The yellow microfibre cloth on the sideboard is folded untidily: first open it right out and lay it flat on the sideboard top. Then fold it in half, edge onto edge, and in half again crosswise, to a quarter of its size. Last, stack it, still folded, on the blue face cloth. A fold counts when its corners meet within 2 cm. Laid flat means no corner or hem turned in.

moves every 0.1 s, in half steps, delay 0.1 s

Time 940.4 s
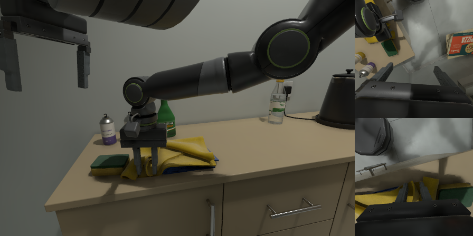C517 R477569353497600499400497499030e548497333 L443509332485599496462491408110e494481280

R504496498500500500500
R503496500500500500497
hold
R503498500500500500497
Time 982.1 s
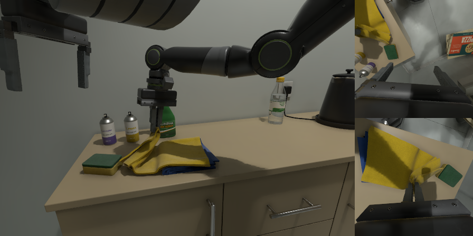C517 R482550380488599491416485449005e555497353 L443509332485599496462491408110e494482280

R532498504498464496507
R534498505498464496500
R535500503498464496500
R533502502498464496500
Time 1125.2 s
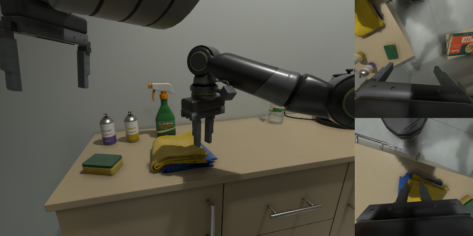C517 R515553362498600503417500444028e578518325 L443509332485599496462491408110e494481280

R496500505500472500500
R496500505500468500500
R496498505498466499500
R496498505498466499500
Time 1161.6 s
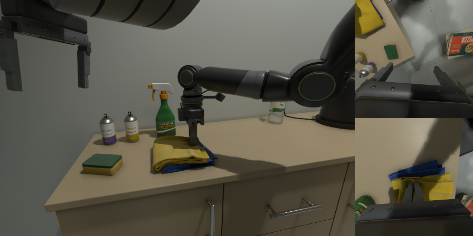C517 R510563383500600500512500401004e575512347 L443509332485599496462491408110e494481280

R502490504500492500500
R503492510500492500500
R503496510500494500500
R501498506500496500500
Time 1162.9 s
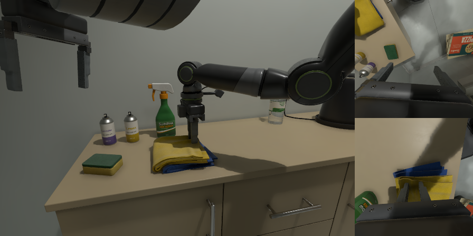C517 R511561385500600500519500402030e575512348 L443509332485599496462491408110e494482280

hold
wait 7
R501484496499502504500
R502470494499504509500
R502466494499504509500
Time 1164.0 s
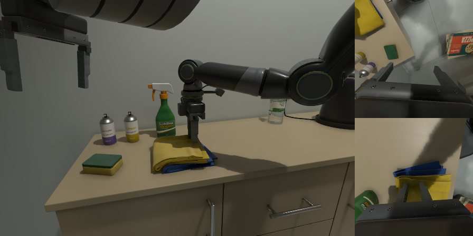C517 R511558384497600500517500402030e576512348 L443509332485599496462491408110e494482280

R502470494499504509500
R501482496
hold
hold
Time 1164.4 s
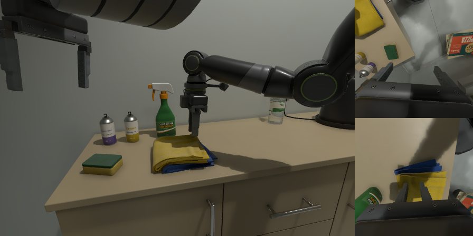C517 R511554384493600499516500401030e578513349 L443509332485599496462491408110e494482280

hold
R500496497497544500505
R502496497493590500500
R502498497493604500500
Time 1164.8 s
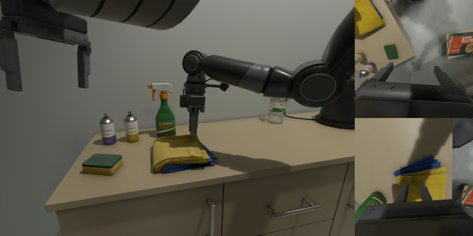C517 R511554384493600499482497402030e578513349 L443509332485599496462491408110e494481280

R501500498494604498500
R501498498494604498500
R501498496494598498500
R499500482496566499500
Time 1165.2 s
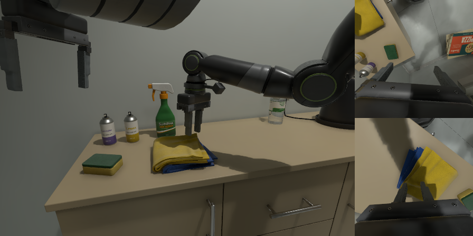C517 R511554384493600499418494443035e578513348 L443509332485599496462491408110e494482280

R494502464500532497500
R493504448501520496500
R490504439501520496500
R490504436499520494500
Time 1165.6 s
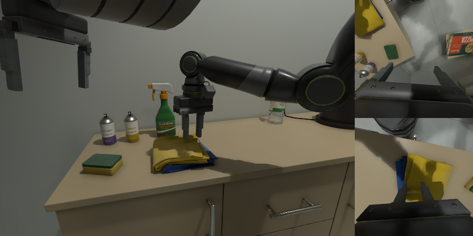C517 R509555374496600500408496462035e575515339 L443509332485599496462491408110e494482280

R490506439499520494500
R494504451501516496500
R495502462501512496500
R498500479
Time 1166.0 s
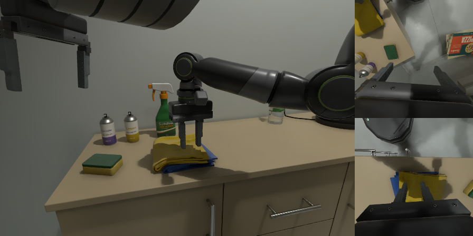C517 R507557363500600500403500474035e572515330 L443509332485599496462491408110e494481280

hold
hold
hold
hold
R501508498500508500500
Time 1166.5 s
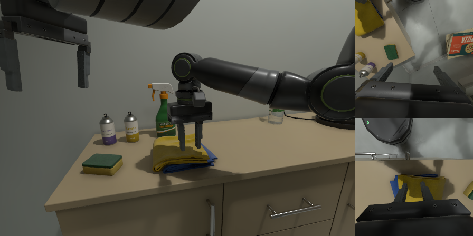C517 R507557362500600500403500474035e572515329 L443509332485599496462491408110e494481280

R503516500500514500500
R504518501500514500500
R503516500500510500500
R501514498502506501500
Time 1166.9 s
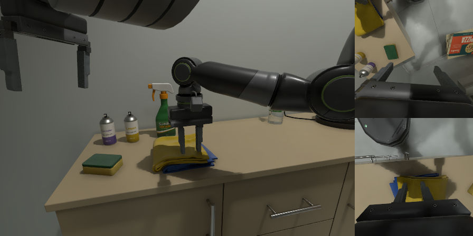C517 R507560362500600500401500483035e572515329 L443509332485599496462491408110e494481280

R501514498
R502514497
R504512498
R501508498
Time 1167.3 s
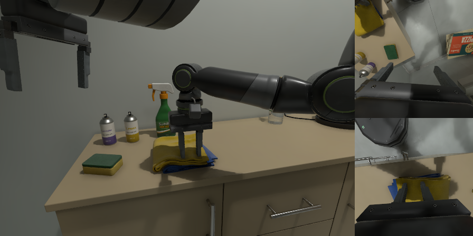C517 R507564362500600501401500485035e573516329 L443509332485599496462491408110e494481280

hold
hold
hold
R503500500500500500497
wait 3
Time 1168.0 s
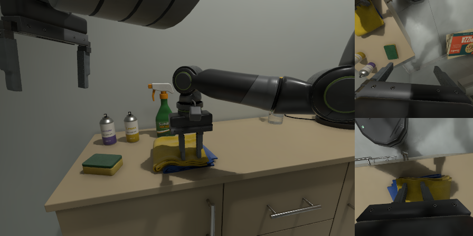C517 R507564362500600501401500485035e573516329 L443509332485599496462491408110e494481280

hold
R501500498500500500497
hold
R501500498500500500497
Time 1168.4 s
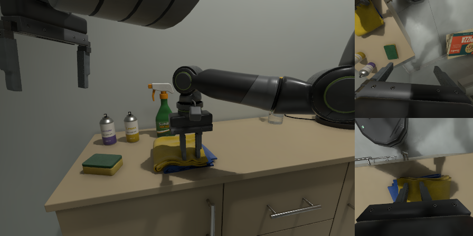C517 R507564362500600501401500485029e573516329 L443509332485599496462491408110e494481280

hold
R501500498500500500497
hold
R501500498500500500497
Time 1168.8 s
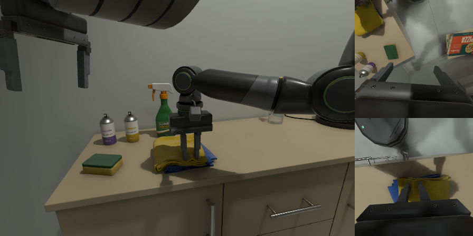C517 R507564362500600500401500485024e573515329 L443509332485599496462491408110e494481280

hold
R503498500500500500497
hold
R501500498500500500497
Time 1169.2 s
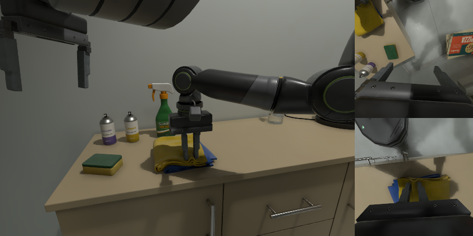C517 R507564362500600500401500485019e573516329 L443509332485599496462491408110e494481280

hold
R501500498500500500497
hold
R501500498500500500497
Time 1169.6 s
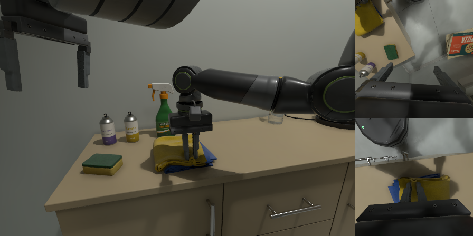C517 R507564362500600500401500485014e573515329 L443509332485599496462491408110e494481280

hold
R501500498500500500497
hold
hold
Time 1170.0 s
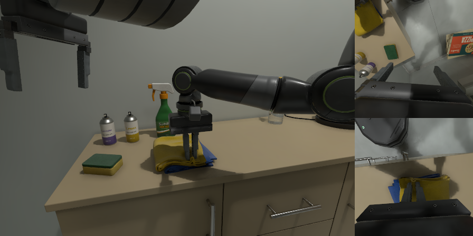C517 R507564362500600500401500485010e573515329 L443509332485599496462491408110e494481280

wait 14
R501490498
R501480498
R501478498
R503478500
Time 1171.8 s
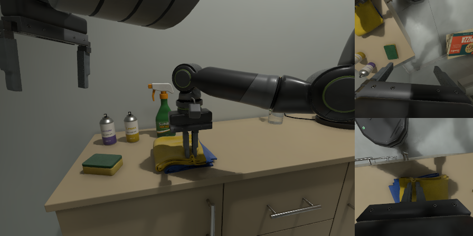C517 R507562362500600500401500485010e572515329 L443509332485599496462491408110e494481280

R503476500
R501478498
R500486500
hold
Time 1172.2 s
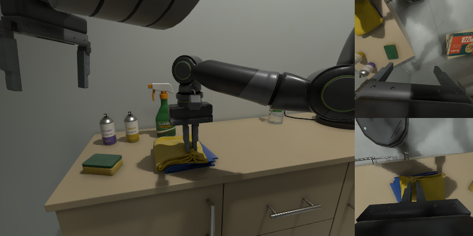C517 R507557362500600500401500485010e572515329 L443509332485599496462491408110e494481280

hold
hold
R504496498501498496500
R504496498504498488500
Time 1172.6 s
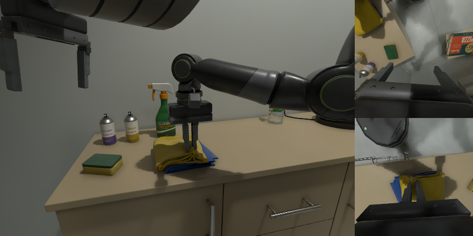C517 R507557363502600500401502484010e571515330 L443509332485599496462491408110e494481280

R504496498504498481500
R506494499504498474500
R507492500506496472500
R507492500506496475500
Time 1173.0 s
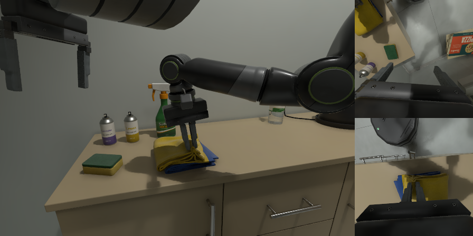C517 R508556363520598504404520483010e564511331 L443509332485599496462491408110e494481280

R506494499504498481500
R506496499502500487500
hold
hold
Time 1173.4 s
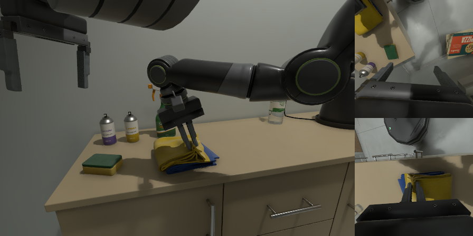C517 R509556363530595506406531483010e561508331 L443509332485599496462491408110e494482280

R501504498
R501512498499500504500
R501514498500500507500
R501512498499500509500
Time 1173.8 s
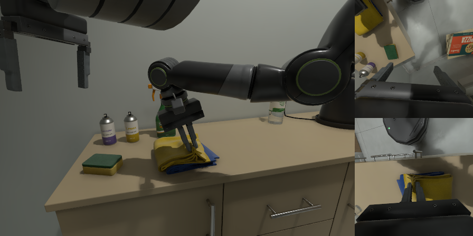C517 R509558363527596506406528483010e562509331 L443509332485599496462491408110e494482280

R501510498496498512500
R502510497497498515500
R502510497498500516500
R501506498497500515500
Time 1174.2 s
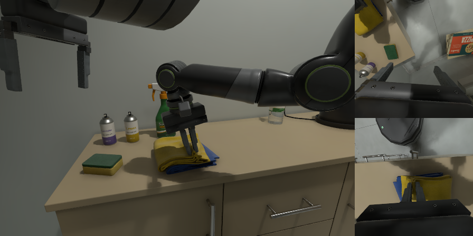C517 R508561363517598504403518481010e566512330 L443509332485599496462491408110e494482280

R501502498499500509497
hold
hold
hold
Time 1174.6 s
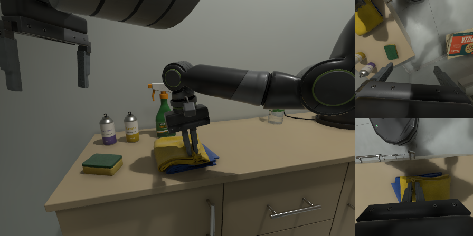C517 R508561363514599503403514481008e568513330 L443509332485599496462491408110e494481280

hold
hold
R503498500500500500528
hold
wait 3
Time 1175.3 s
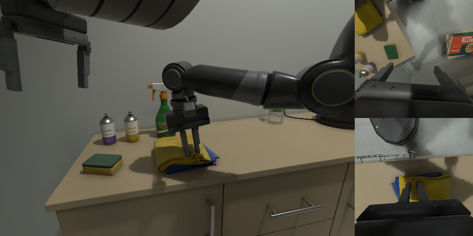C517 R508561363514599503403514481033e568513330 L443509332485599496462491408110e494481280

hold
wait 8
R503492500499496504500
R503486500497490510500
R504480501495486514500
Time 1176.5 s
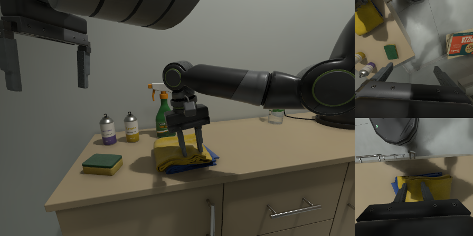C517 R509560363511599503403512479036e569514330 L443509332485599496462491408110e494481280

R506476502497486515500
R506478502496488512500
R503484500497490508500
R501492498499494504500
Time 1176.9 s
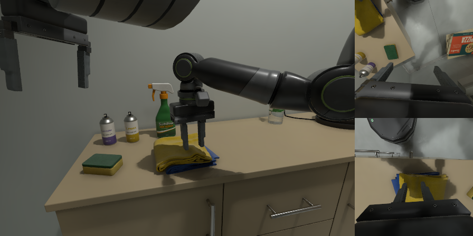C517 R509556364501600501405501469036e573515330 L443509332485599496462491408110e494481280

hold
hold
R501498498500456500492
R501498498500410500500
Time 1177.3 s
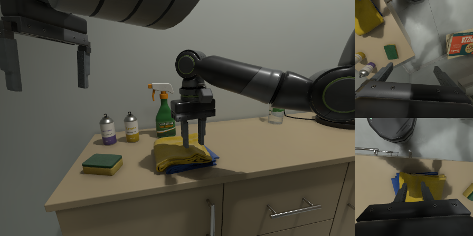C517 R509555364500600501407500463036e573516330 L443509332485599496462491408110e494481280

R503498500500396500500
R503498500500396500500
R501498498500396500500
R501498498500402500500
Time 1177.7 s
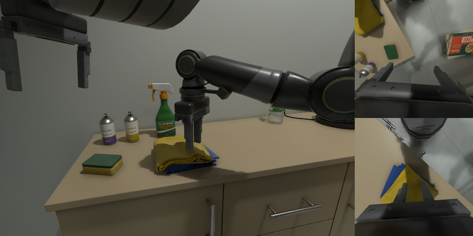C517 R509555364500600500461500408028e574516330 L443509332485599496462491408110e494481280

R507500500500436503500
R516500505500472507500
R527500507499486512500
R531500508499486514500
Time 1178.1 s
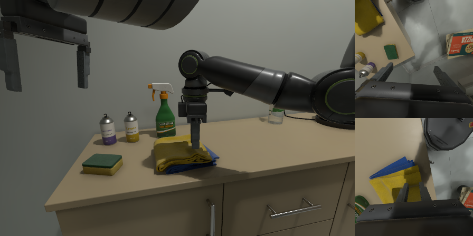C517 R511555365496600500501500400028e578518330 L443509332485599496462491408110e494481280

R533500509499484514500
R530500510499484514500
R522500506499488512500
R515500503500492507500
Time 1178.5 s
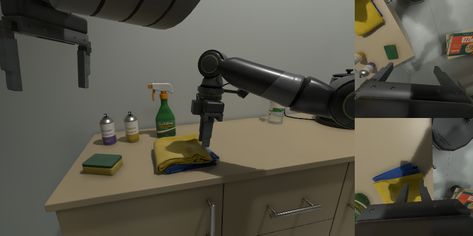C517 R518556367485599498513500401028e588521332 L443509332485599496462491408110e494481280

R509498501
hold
R501498498500500500500
hold
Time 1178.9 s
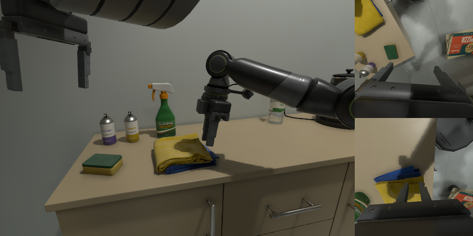C517 R520556367483599497516500401028e590521332 L443509332485599496462491408110e494481280

R501500498
R503512500500500503500
R504522501499500504500
R504524501499500504500
R503522500499500504500
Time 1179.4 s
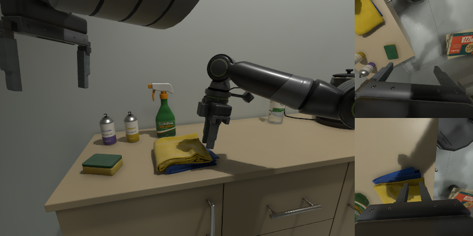C517 R520559368481598497516500401028e592522332 L443509332485599496462491408110e494481280

R503518500
R500514500
R498512499
R498510496
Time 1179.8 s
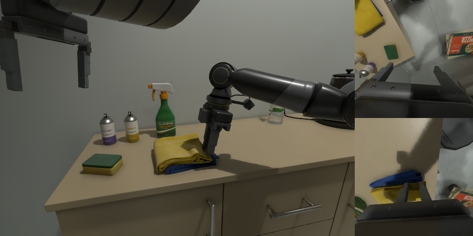C517 R520563368480598497516500401028e593522332 L443509332485599496462491408110e494481280

R498510496
R500510497
R500506497
hold
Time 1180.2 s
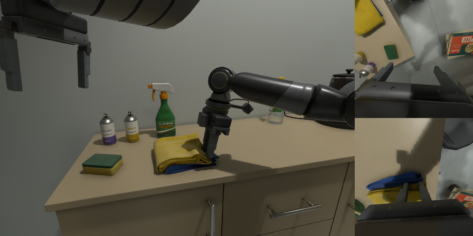C517 R519566368480598497516500401028e593522331 L443509332485599496462491408110e494481280

hold
R501498498500500500497
hold
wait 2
R501500498500500500497
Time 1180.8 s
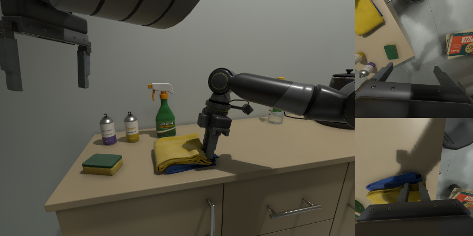C517 R519566368480598497516500401025e593522332 L443509332485599496462491408110e494481280

hold
R501498498500500500497
hold
R501498498500500500497
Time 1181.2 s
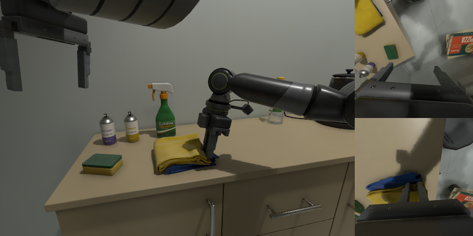C517 R519566368480598497515500401019e593522332 L443509332485599496462491408110e494481280

hold
R500500497500500500497
hold
R501498498502500501497
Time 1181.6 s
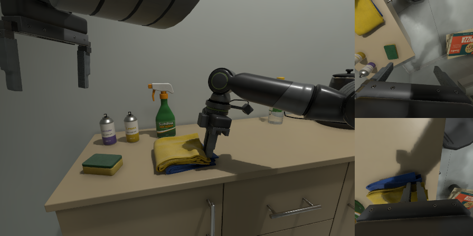C517 R519566368480598496515500401013e593522332 L443509332485599496462491408110e494481280

R501498498
R501500498500500500497
hold
R501498498500500500497
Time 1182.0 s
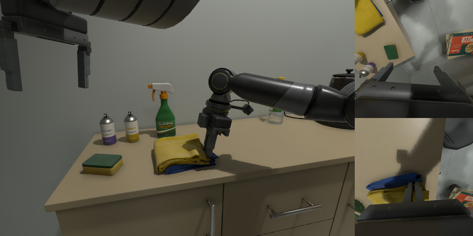C517 R519566368479598497515500401006e593522332 L443509332485599496462491408110e494481280

hold
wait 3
R501500498500500500507
hold
hold
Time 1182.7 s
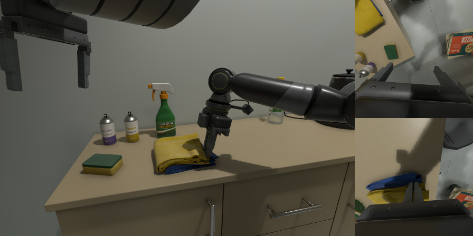C517 R519566368479598497515500401003e593522331 L443509332485599496462491408110e494481280

hold
hold
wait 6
R501490498501500498500
R501482498501500496500
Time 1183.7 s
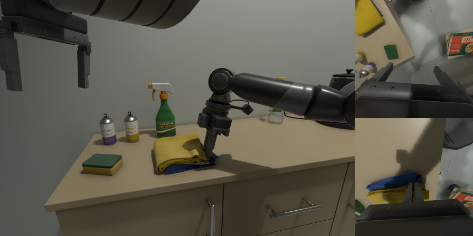C517 R520565368480598497515500401004e593522331 L443509332485599496462491408110e494481280

R500478497501500496500
R500478497501500496500
R500480497501500491500
R497480498501500488500
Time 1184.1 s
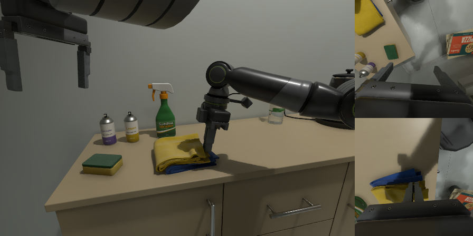C517 R519561368485599498515500401004e590521332 L443509332485599496462491408110e494481280

R497480498502500487500
R498480499502500487500
R498480499501500488500
R498484499501500491500
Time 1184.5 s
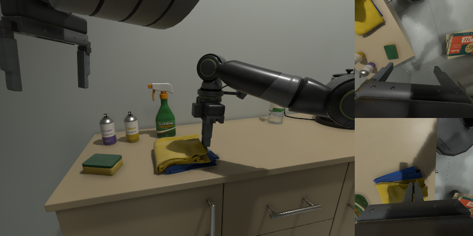C517 R518557368494600499515500401003e584519333 L443509332485599496462491408110e494481280

R498490499502500494500
hold
hold
hold
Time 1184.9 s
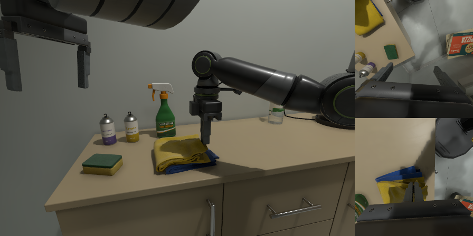C517 R518556368497600500515500401003e582519333 L443509332485599496462491408110e494481280

R498490499500500497500
R496484499500500493500
R494482501501500491500
R494482501503500490500
